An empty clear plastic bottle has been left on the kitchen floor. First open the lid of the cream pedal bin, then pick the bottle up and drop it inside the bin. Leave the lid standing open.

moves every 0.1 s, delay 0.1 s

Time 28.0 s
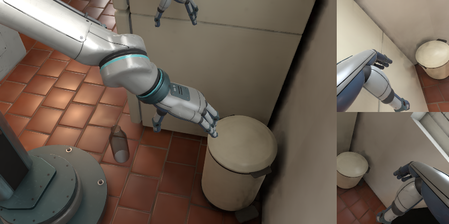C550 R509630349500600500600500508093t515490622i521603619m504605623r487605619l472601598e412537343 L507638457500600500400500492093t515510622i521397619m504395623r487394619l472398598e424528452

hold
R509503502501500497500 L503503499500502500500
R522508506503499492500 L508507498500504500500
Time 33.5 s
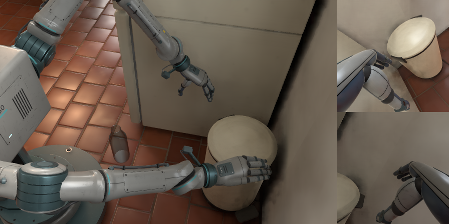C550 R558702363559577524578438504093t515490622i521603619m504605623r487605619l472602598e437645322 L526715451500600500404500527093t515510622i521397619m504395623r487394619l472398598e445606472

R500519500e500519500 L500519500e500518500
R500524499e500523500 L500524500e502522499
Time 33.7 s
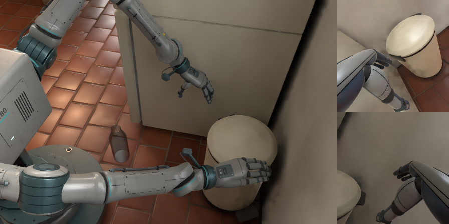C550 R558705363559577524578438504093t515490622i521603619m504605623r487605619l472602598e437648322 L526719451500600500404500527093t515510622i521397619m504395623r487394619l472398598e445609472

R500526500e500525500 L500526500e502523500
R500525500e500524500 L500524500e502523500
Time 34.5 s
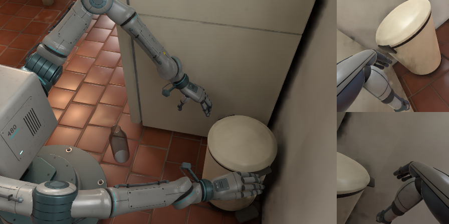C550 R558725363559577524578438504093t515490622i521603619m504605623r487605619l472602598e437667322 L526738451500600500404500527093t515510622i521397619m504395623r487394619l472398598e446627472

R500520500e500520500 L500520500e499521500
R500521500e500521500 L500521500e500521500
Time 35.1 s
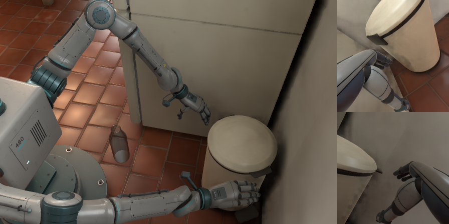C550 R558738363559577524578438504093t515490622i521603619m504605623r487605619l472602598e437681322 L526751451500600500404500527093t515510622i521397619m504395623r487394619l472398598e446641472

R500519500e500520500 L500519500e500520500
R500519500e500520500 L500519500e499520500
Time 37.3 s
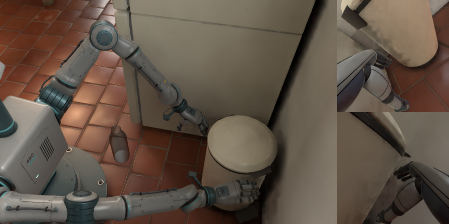C550 R565758375560576525578438503093t515490622i521603619m504605623r487605619l472602598e440710338 L526771451500600500404500527093t515510622i521397619m504395623r487394619l472398598e445661472

R501475496
R501473496
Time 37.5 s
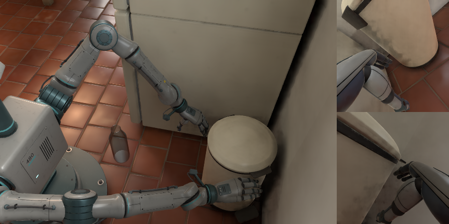C550 R565753375560576525578437503093t515490622i521603619m504605623r487605619l472602598e440705337 L526771451500600500404500527093t515510622i521397619m504395623r487394619l472398598e445661472

R500472499
R500462502
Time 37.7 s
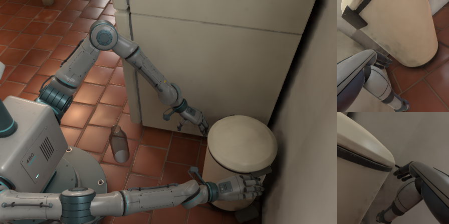C550 R565747374560576524578438503093t515490622i521603619m504605623r487605619l472602598e439701336 L526771451500600500404500527093t515510622i521397619m504395623r487394619l472398598e445661472

R499453505499498499500
R498450507499495497500i500502499
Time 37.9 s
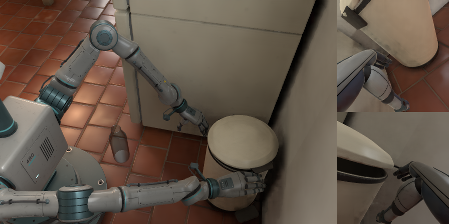C550 R565739374560576525578437503093t515490622i521602620m504605623r487605619l472602598e439695337 L526771451500600500404500527093t515510622i521397619m504395623r487394619l472398598e445661472

R497449509500493496500
R497451514500491495500i500503499
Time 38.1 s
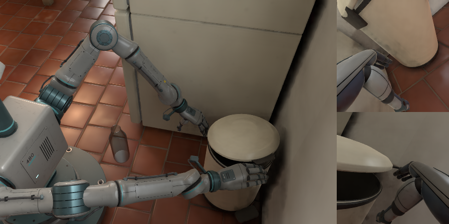C550 R565728376561575526576436506093t515490622i521602619m504605623r487605619l472602598e438689336 L526771451500600500404500527093t515510622i521397619m504395623r487394619l472398598e445661472

R496452519499490494500
R493457525500490494500i501502499
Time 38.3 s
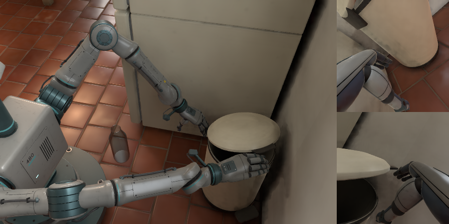C550 R564717379562573530573433511093t515490622i520603619m504605623r487605619l472602598e437686334 L526771451500600500404500527093t515510622i521397619m504395623r487394619l472398598e445661472

R490460529500490494500
R488464533500490494500
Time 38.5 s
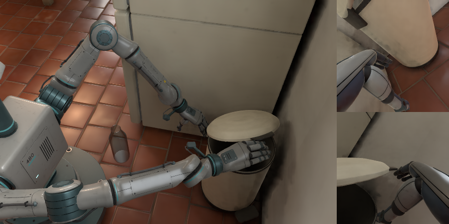C550 R563708384563570534569430517093t515490622i520604619m504605623r487605619l472602598e436685333 L526771451500600500404500527093t515510622i521397619m504395623r487394619l472398598e445661472

R486466537500490494500
R486469540499490493500i502500500
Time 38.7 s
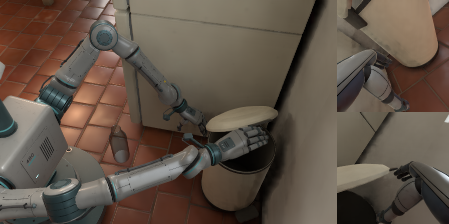C550 R561700391563568538565427522093t515490622i521604618m504605623r487605619l472602598e436684333 L526771451500600500404500527093t515510622i521397619m504395623r487394619l472398598e445661472

R486472541499490493500
R486478543500490494500
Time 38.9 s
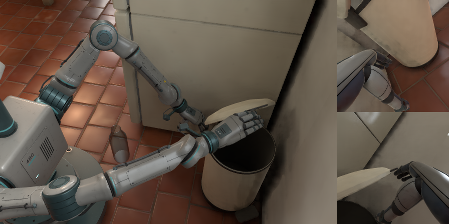C550 R558692400563565542559424527093t515490622i521604618m504605623r487605619l472602598e436684335 L526771451500600500404500527093t515510622i521397619m504395623r487394619l472398598e445661472

R487482544500490494500
R488487540500491494500
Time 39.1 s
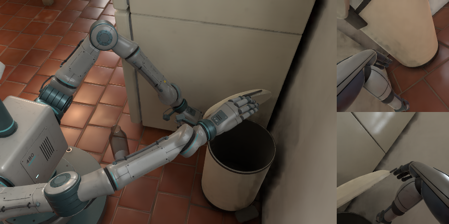C550 R555687409563562547554422531093t515490622i522604618m504605623r487605619l472602598e437685338 L526771451500600500404500527093t515510622i521397619m504395623r487394619l472398598e445661472

R490492534500493495500
R491495529500495497500i500499500
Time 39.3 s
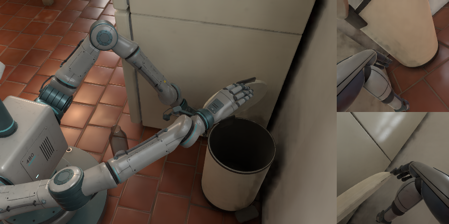C550 R552684418562560551548420535093t515490622i522604618m504605623r487605619l472602598e437688343 L526771451500600500404500527093t515510622i521397619m504395623r487394619l472398598e445661472

R492497525500496498500i499497501
R493498522501497498500i499496501
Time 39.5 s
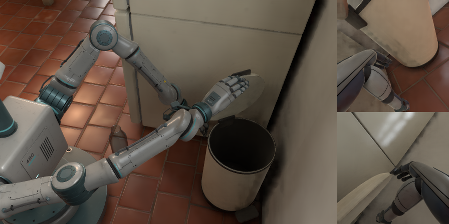C550 R550683425562558553545419537093t515490622i522604618m504605623r487605619l472602598e437690348 L526771451500600500404500527093t515510622i521397619m504395623r487394619l472398598e445661472

R493500520i499498501
R495500512i500501500
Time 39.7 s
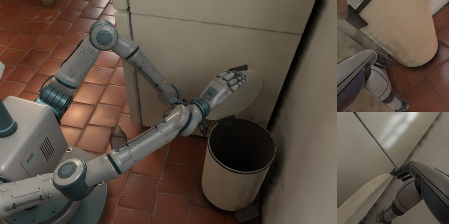C550 R549682430561557555543418538093t515490622i521601619m504605623r487605619l472602598e437691351 L526771451500600500404500527093t515510622i521397619m504395623r487394619l472398598e445661472

Ri500503500
R500500500
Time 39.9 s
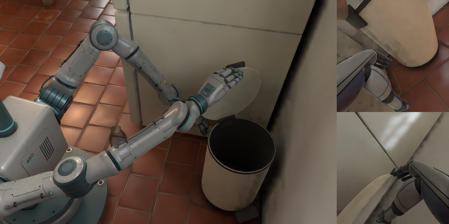C550 R547682433561557555542418538093t515490622i521601620m504605623r487605619l472602598e437690352 L526771451500600500404500527093t515510622i521397619m504395623r487394619l472398598e445661472

hold
R499500498499499500500
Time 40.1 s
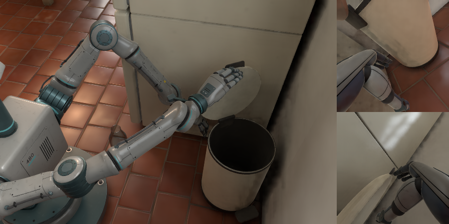C550 R547682433561557555542418538093t515490622i521603619m504605623r487605619l472602598e437690352 L526771451500600500404500527093t515510622i521397619m504395623r487394619l472398598e445661472

R492499487497496501500
R482498475495493503500
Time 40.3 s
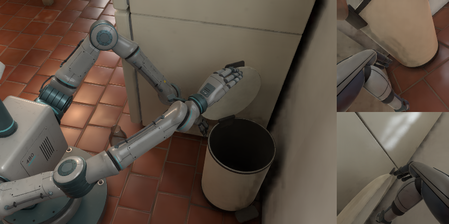C550 R547682433561557555542418539093t515490622i521604619m504605623r487605619l472602598e437690352 L526771451500600500404500527093t515510622i521397619m504395623r487394619l472398598e445661472

R469501469493491504500
R458507472493490505500
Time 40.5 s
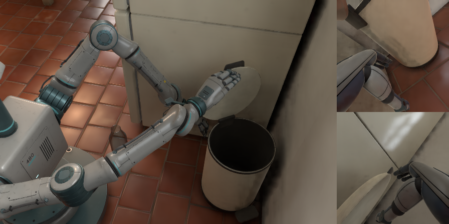C550 R544682428557560556542420543093t515490622i521604619m504605623r487605619l472602598e437687342 L526771451500600500404500527093t515510622i521397619m504395623r487394619l472398598e445661472

R453511477493490505500
R452514483492490506500
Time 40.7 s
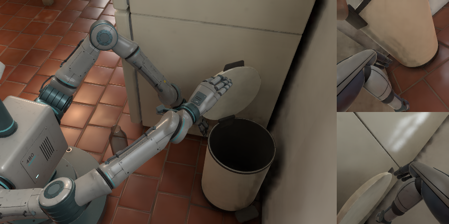C550 R535683422552564556541424550093t515490622i521604619m504605623r487605619l472602598e435682329 L526771451500600500404500527093t515510622i521397619m504395623r487394619l472398598e445661472

R453518490491491506500
R453522496492491506500
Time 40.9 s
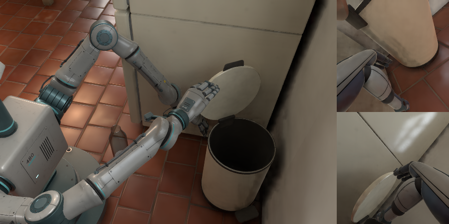C550 R524686418546569556540428557093t515490622i521604619m504605623r487605619l472602598e431678319 L526771451500600500404500527093t515510622i521397619m504395623r487394619l472398598e445661472

R453526502492491506500
R455529506492491505500
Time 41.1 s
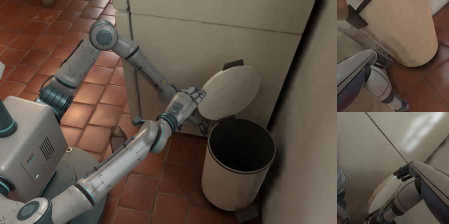C550 R514691417540574554539433563093t515490622i521604619m504605623r487605619l472602598e427675313 L526771451500600500404500527093t515510622i521397619m504395623r487394619l472398598e445661472

R457530510492491505500
R460530512493492505500
